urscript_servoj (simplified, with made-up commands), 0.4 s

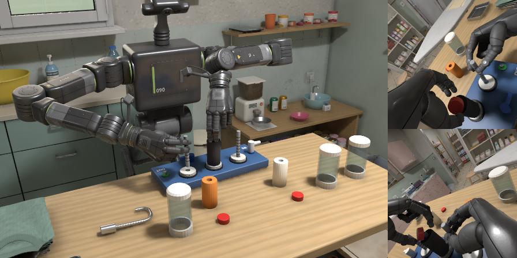R joints 85 64 -92 110 -58 7 -142, 518 -118 131, 0 95 -31, 100 0 0, 5, tips 15 36 124, 24 54 125, 6 57 125, -10 43 56, -22 42 51. L joints 107 23 -91 98 74 -67 51, 516 -24 142, -1 0 -100, -87 50 1, 41, tips 15 -18 124, 23 -74 125, 6 -74 125, -10 -41 63, -21 -39 58. Torso joints 241. Camera 1400 -473 576, -85 37 -39, 41 91 -3
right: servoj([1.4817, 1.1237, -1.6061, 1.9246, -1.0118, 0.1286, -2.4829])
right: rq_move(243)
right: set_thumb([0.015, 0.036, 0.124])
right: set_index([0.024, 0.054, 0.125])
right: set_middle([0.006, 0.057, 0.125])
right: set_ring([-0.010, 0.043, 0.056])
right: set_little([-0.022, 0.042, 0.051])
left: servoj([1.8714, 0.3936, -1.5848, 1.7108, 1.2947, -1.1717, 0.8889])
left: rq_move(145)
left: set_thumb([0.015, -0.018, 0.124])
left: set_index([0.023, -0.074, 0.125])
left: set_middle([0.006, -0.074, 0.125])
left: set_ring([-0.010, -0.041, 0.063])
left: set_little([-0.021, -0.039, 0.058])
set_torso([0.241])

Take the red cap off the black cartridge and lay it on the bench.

right: servoj([1.5477, 1.1322, -1.6430, 1.9343, -1.0277, 0.1395, -2.4308])
right: rq_move(255)
right: set_thumb([0.018, 0.062, 0.113])
right: set_index([0.021, 0.042, 0.120])
right: set_middle([0.005, 0.044, 0.118])
right: set_little([-0.021, 0.041, 0.051])
left: servoj([1.8635, 0.3931, -1.5985, 1.7179, 1.2800, -1.1569, 0.9019])
left: rq_move(146)
left: set_thumb([0.015, -0.019, 0.124])
left: set_index([0.023, -0.075, 0.125])
left: set_ring([-0.010, -0.041, 0.066])
left: set_little([-0.021, -0.039, 0.059])
set_torso([0.243])
